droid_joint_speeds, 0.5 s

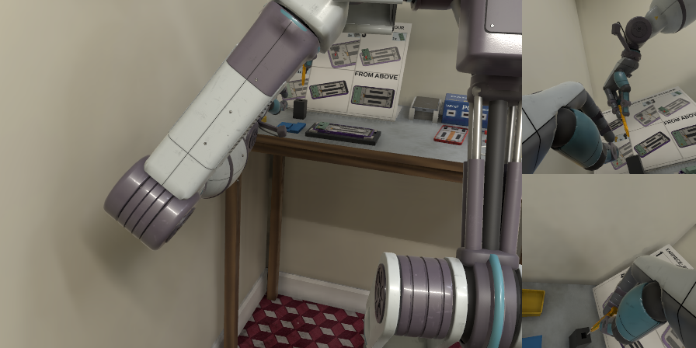R joints 122 4 -107 84 -113 42 -128, 743 315 989, 4 7 -100, 72 69 8, 0, tips 21 47 153, 24 70 155, 9 56 79. L joints 0 34 8 117 24 14 24, 609 362 907, 88 -31 -36, -41 -10 -91, 0, tips 22 -45 154, 25 -71 155, 9 -54 93. Torso joints 460. Base. Camera -817 214 1254, 92 13 -37, 15 -99 3

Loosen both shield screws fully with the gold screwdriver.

[0.06, -0.09, -0.01, 0.21, -0.33, 0.71, 1.18, 1.00, 0.000, 0.000, 0.000, 0.000, 0.000, 0.000, 0.000, 0.000, 0.000, 0.00, 0.00, 0.00, 0.00, 0.00, 0.00, 0.00, 1.00, 0.000, 0.000, 0.000, 0.000, 0.000, 0.000, 0.000, 0.000, 0.000, 0.000, 0.000, 0.000, 0.000]
